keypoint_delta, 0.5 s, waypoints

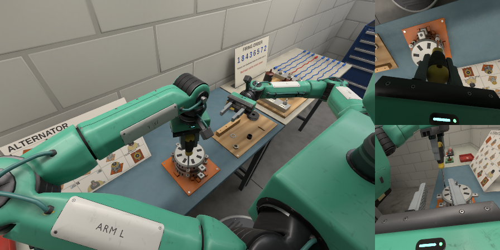R 166 462 513, -67 6 -74, -74 0 67, 42. L 9 454 362, -1 100 0, -96 -1 -27, 31. Base. Camera 700, 1 71 70, 100 -1 0

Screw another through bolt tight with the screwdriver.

R500500500500500500500500500 L501500501544499492451499505 B500500500
